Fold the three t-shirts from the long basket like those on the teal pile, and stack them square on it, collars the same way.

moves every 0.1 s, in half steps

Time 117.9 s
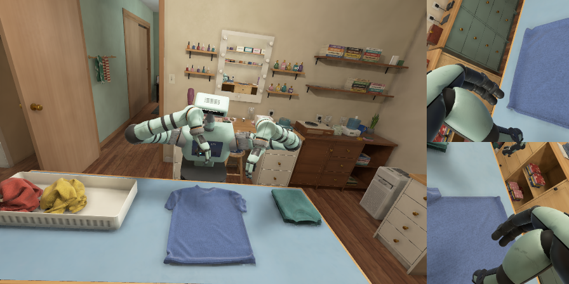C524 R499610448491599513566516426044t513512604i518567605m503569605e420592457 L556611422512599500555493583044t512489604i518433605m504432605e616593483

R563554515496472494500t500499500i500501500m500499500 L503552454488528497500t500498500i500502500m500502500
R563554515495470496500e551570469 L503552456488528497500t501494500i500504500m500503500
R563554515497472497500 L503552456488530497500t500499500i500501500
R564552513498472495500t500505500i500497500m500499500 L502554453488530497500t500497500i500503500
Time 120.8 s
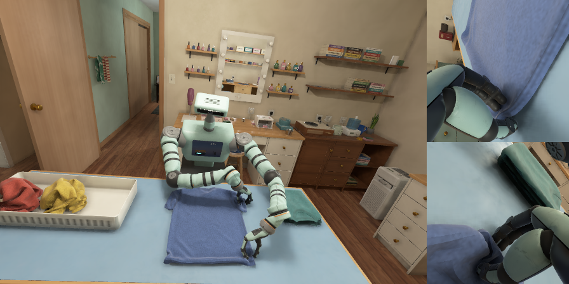C524 R557675455499600499600501507022t513524603i518557604m504559605e467649458 L557674374500591458600502506018t513475603i517444605m504444605e596639466

Rt504531486i499479493m500488496 Lt501490497i500508498m500504499
Rt502520490m500490497 Lt502479491i500515495m500508497
Rt503519490i500483493m500493498 Lt504468482i499523490m500512495
Rt503520489i500481492m500493499 Lt504474485m500510496
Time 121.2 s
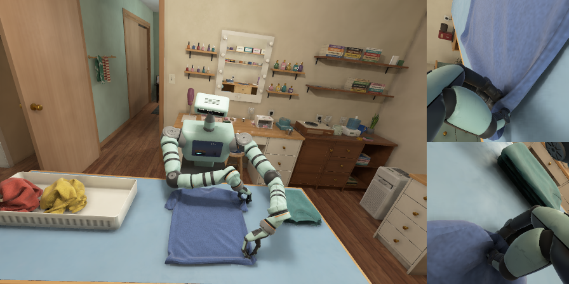C524 R557675455499600499600501507000t514539599i519550603m503549602e467649458 L557674374501591458600502506000t514463600i518452602m504452602e596639466

Rt503521488i497480491m501493498 Li498519492m500507498
Rt504522486i495480490m501491497 Lt504476485i497520491m501506498
Rt506523486i498478489m501490497 Lt503475484i497521490m501506498
Rt506524485i498477488m500490496 Lt504474483i497523489m500507497
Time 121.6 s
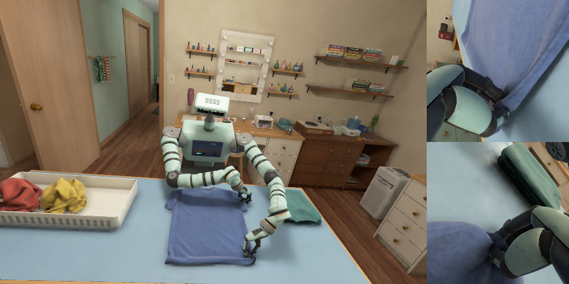C524 R557675455499600499600501507000t512540599i518548604m504548603e467649458 L557674374501591458600502506000t514462600i519451604m504455602e596639466

Ri498477488m500489495 Lt504473483
Rt505525484i497476488 Lm500508497
Ri498475487m502489495 Lt505472482i498524488
Rt506526483m503489495 Lt505471482i498525487m502508497
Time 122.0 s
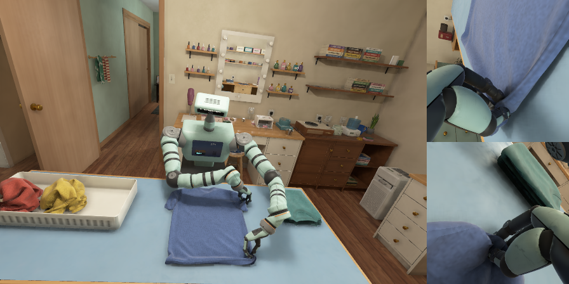C524 R557675455499600499600501507000t512540600i518548605m502547603e467649458 L557674374501591458600502506000t514462601i518452604m503457602e596639466

Ri498475486 Lt505471481
Rt506527482m501488494 Lm501508496
Lt505470480i498525486
hold
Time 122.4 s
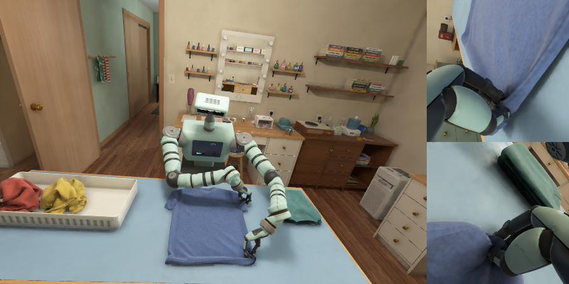C524 R557675455499600499600501507000t512541600i518548605m502547604e467649458 L557674374501591458600502506000t514462601i518452605m505457603e596639466

hold
R498500499i498474486
R497500497
hold
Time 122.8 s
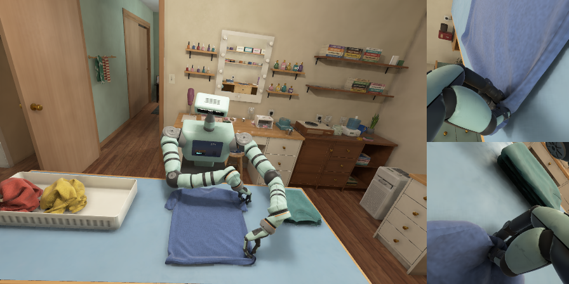C524 R557675455499600499600501507000t512540600i518548605m502546604e467649458 L557674374501591458600502506000t514462601i518452605m505457603e596639466

hold
R497498501t506528481
Ri498474485m502488494
R491488501499500497500 L494496500501500496500
R478472500499500493500 L486484498501500492500
R470462499500500489500i498473485 L480474501500500489500i498526486
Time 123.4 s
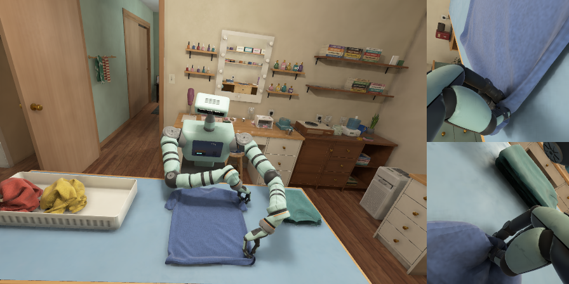C524 R555673455502600498600498507000t512541601i518548605m501546604e464649457 L556673374503591459600499506000t514462601i518452605m505457603e595638465

R467456502503500488500 L480468503501500487500
R464458503503500488500 L477468504501500487500m500509495
R461466501500500489500m504488494 L473474502500500489500
R455472499500500489500 L471478501500500489500
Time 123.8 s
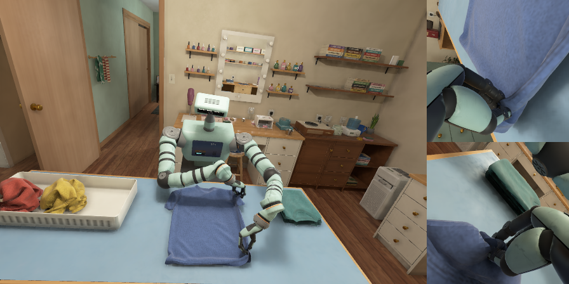C524 R548665455511599499599489507000t512540601i518548605m501546604e455649455 L551667374511591459599490505000t515462602i518452605m507457603e592634463

R453472498502500490500 L472478500500500489500m497509495
R453478498502500490500t506529481m501487493 L470482501501500487500t504469479
R453486498502500490500 L470488501501500487500
R451492499502498490500 L470492501502500490500
